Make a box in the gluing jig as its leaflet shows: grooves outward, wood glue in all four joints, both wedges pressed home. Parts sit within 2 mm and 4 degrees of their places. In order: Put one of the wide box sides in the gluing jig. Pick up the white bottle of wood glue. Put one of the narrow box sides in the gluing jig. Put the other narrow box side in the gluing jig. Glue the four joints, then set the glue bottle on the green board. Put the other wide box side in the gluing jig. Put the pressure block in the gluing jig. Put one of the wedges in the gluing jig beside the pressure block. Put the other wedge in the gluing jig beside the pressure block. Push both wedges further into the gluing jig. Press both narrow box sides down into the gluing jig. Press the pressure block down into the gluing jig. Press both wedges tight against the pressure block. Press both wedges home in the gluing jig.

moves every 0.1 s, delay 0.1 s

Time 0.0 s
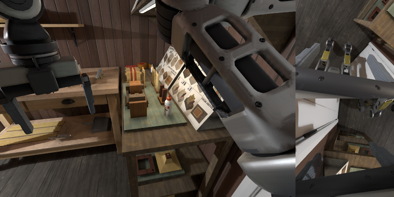C531 R587542308500600500416500446110e516496312 L454547304500600500584500554110e410503248 E467530

hold
E509502
E532508
E565517
E598525
E623531
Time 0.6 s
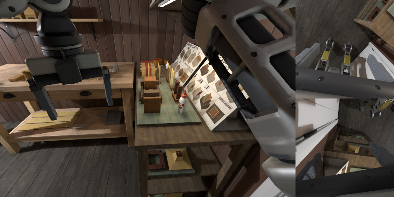C533 R599541293500600500408500460110e530495309 L468546311500600500592500540110e414502263 E477533

E636534
E635534
E620531
E593524
E558515
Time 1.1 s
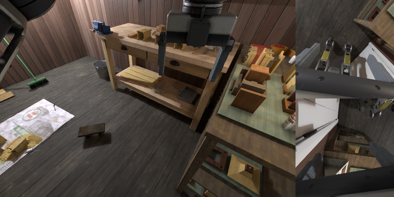C543 R620537217500600500404500528110e576491274 L529542315500600500596500472110e458498312 E517543

hold
hold
hold
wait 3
E498501
E483516
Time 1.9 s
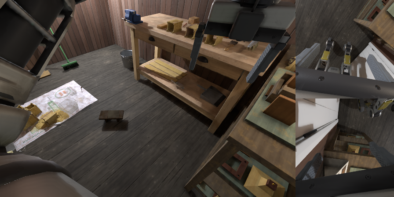C545 R617536200500600500409500542110e582490263 L542542310500600500591500458110e471497318 E525545

E456542
E427569
E413583
E420576
E447551
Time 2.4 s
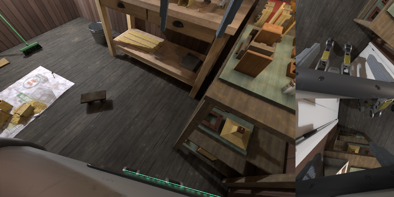C559 R620531233500600500402500518110e571485285 L520537321500600500598500482110e449492310 E511559

hold
hold
hold
hold
hold
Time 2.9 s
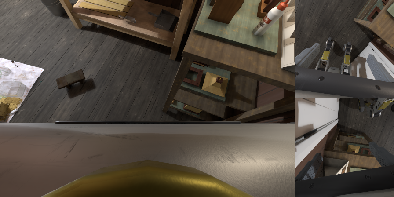C569 R618528258500600500400500499110e560482300 L503534326500600500600500501110e436489303 E500569

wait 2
B501500503
B502500507
B502500506
B501500503
B500500502
B500500503
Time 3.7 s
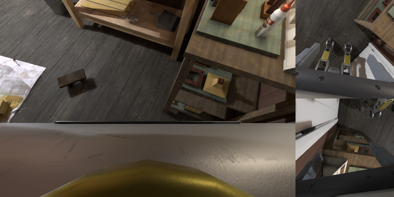C569 R618528258500600500400500499110e560482300 L503534326500600500600500501110e436489302 E500569

B501500504
B502500506
B502500507
B502500509
B503500510
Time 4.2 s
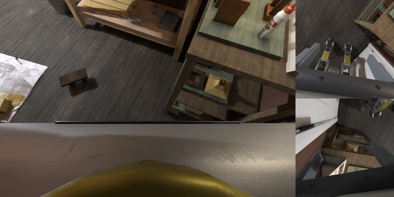C569 R618528258500600500400500499110e560482300 L503534326500600500600500501110e436489303 E500569

B503500511
B503500512
B503500514
B504500515
B504500515
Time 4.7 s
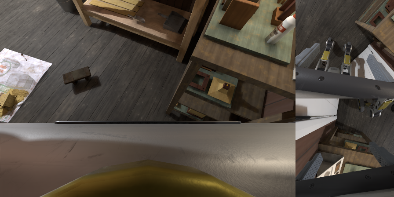C569 R618528258500600500400500499110e560482300 L503534326500600500600500501110e436489303 E500569

B504500515
B504500516
B505500517
B505500518
B505500518
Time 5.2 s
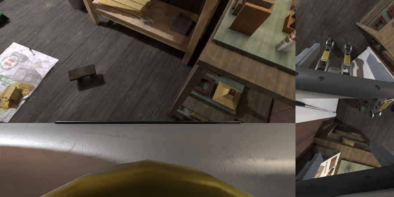C569 R618528258500600500400500499110e560482300 L503534326500600500600500501110e436489303 E500569

B504500517
B504500517
B504500517
B505500517
B505500517
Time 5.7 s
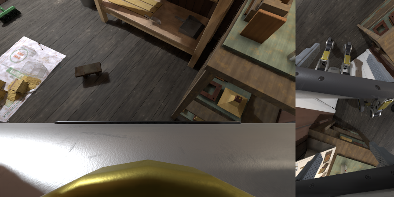C569 R618528258500600500400500499110e560482300 L503534326500600500600500501110e436489303 E500569

B504500517
B504501516
B504501514
B504500513
B503499513
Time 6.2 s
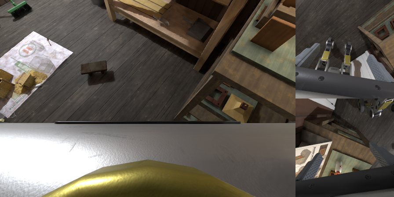C569 R618528258500600500400500499110e560482300 L503534326500600500600500501110e436489303 E500569

B503500512
B503500511
B503500510
B502500508
B501500507
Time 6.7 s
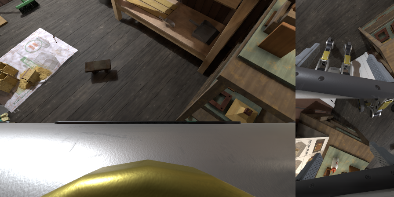C569 R618528258500600500400500499110e559482300 L503534326500600500600500501110e436489303 E500569

B501500505
B501500504
B501500503
hold
hold
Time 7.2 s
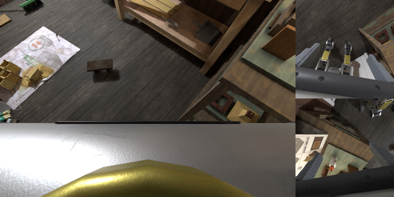C569 R618528258500600500400500499110e560482300 L503534326500600500600500501110e436489303 E500569

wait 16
E496494
E482475
E460445
E436412
E415383
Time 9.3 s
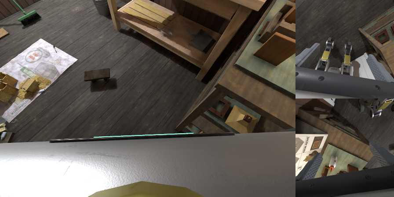C564 R616530264500600500400500493110e555484302 L497535324500600500600500507110e431491296 E496564

E400363
E393353
E395356
E406370
E423394
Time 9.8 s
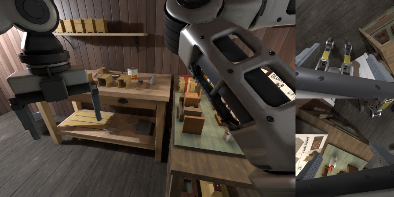C523 R586545309500600500417500445110e514499312 L453551303500600500583500556110e409506246 E467523

E447427
hold
hold
hold
hold
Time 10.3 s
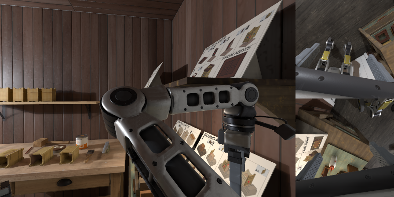C501 R559555330500600500436500424110e490509313 L433560287500600500564500577110e407516221 E450500

hold
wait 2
R500502497 L495501490
R501504493 L490503479
R501506490 L486503472
R502507490 L484504468
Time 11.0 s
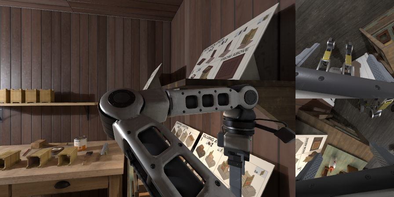C500 R559556329500600500436500423110e489509313 L431561282500600500564500577110e404516216 E450500

R503508489 L482504464
R503508488 L480504461e486505459
R502508487 L479505458
R503509486 L478505457
R503509486 L478505456
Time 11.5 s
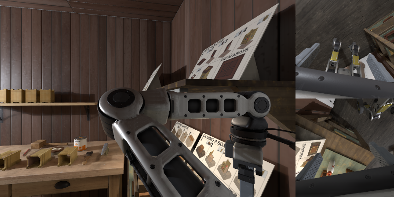C500 R560560324500600500436500423110e489508313 L422563265500600501564499577110e396520195 E450500

R503510486 L478506455
R503510486 L479506456e500512453
R503509486 L479505458
R503509487 L479505459
R503509488 L480505461
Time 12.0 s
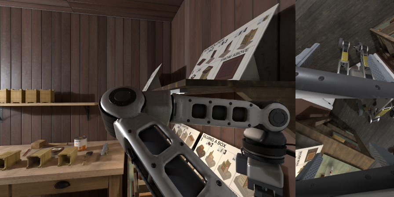C500 R562565316500600500436500423110e490508313 L410566241500600501564499577110e395527169 E450500

R502507489 L482504464
R502506489 L484503467
R502506491 L485503471
R502506493 L488503477
R501503496 L493502487
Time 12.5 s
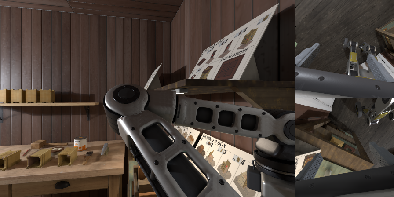C500 R563569309500600500436500423110e492506314 L400568219500600501564499577110e400536150 E450500

hold
hold
hold
hold
B500500501
B502500508
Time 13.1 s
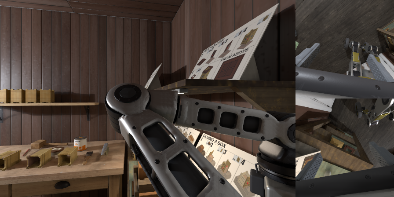C500 R563570308500600500436500423110e492506314 L398569216500600500564500577110e401538148 E450500

B506500522
L499500499 B510500537
R498500501 B513501550
B516501560
B518501568
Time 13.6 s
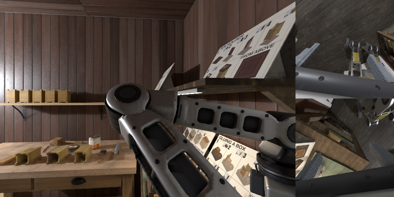C500 R563570308500600500436500423110e492506314 L398569215500600500564500577110e401538147 E450500

B519501571
B518501569
L500500499 B517501564
B515501556
B512501545
